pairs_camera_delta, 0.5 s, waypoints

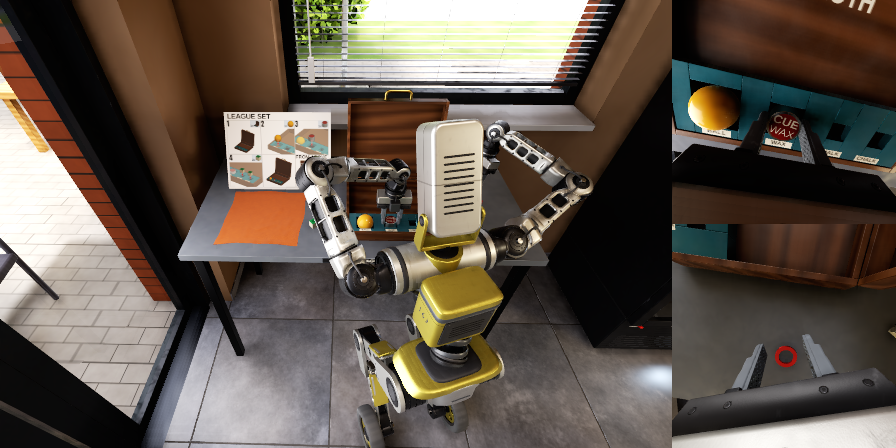R 503 -154 1259, -18 75 63, -34 -65 68, 51. L 192 -14 1186, 0 72 69, 100 2 -2, 42. Base. Camera 860, -1 -72 -69

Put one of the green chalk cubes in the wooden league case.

R: position x=+1 y=-9 z=+10 rotation rx=-0.3 ry=+2.3 rz=+2.7 | L: position x=-3 y=-12 z=-11 grip=+15
